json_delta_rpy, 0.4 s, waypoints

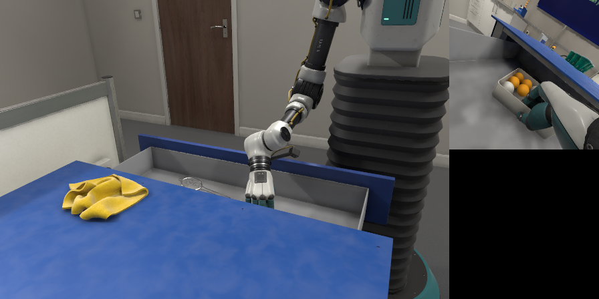R 443 -231 30, 19 18 -97, 91 33 24, 0, tips 16 39 124, 21 54 126, 3 52 124, -12 48 122, -28 51 109. Camera 1156 29 578, -80 -44 -40, -46 88 -4

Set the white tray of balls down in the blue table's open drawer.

{"arm": {"position": {"x": 0.0, "y": 0.1, "z": 0.1}, "rotation": {"roll": -0.1, "pitch": -0.1, "yaw": 0.0}, "grip": 0.29, "thumb": {"thumb_x": -0.9, "thumb_y": -13.0, "thumb_z": -0.1}, "index": {"index_x": 0.0, "index_y": 14.3, "index_z": -1.1}, "middle": {"middle_x": 0.1, "middle_y": 14.7, "middle_z": 0.7}, "ring": {"ring_x": 0.1, "ring_y": 17.8, "ring_z": -0.3}, "little": {"little_x": 0.0, "little_y": 16.2, "little_z": 0.0}}}
